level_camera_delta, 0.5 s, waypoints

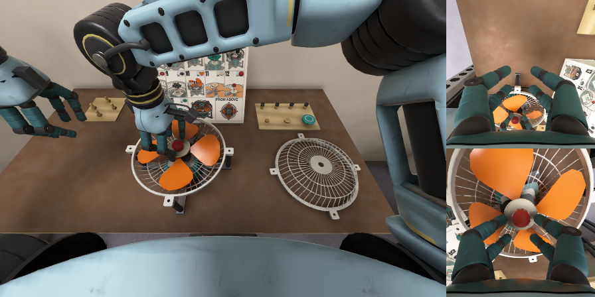R -133 310 218, 0 100 0, -26 0 -97, 40, tips 18 -28 131, 19 28 131, -19 24 130, -19 -24 130. L -346 248 222, 0 100 0, -4 0 100, 30, tips 18 23 131, 19 -23 131, -19 -23 131, -19 23 131. Base. Head 0 57. Camera 444, 0 84 54, 100 0 0

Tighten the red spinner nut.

R507501479500359501499t500501500i500500500m500504500r500497501 L500500500500500500500t500500499i500500500m500500500r500500500 B500500500
